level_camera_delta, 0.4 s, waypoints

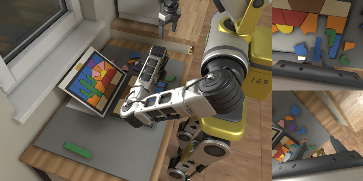R 165 638 966, 0 100 0, 76 0 65, 81. L 93 774 705, 0 100 0, 44 0 90, 26. Base. Camera 839, 0 75 66, 100 0 0

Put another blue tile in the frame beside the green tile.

R500500500 L505507526500488500497 B500500500
